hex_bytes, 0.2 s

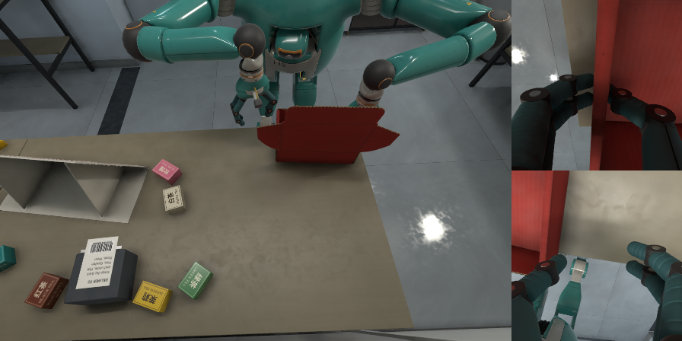R -26 568 533, 0 100 -1, -97 0 -26, 66, tips 0 -42 146, 12 41 147, -12 41 147. L 289 659 522, 0 100 0, -100 0 6, 4, tips 0 12 144, 12 -9 144, -12 -9 144. Base. Camera 1491, -3 86 51, 100 4 0

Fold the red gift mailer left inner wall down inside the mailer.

7E2A1C7FD8037FB6A77868008008008008008008008008008AC8F98027FF8087D9FFF800800800800800800800800800800800800
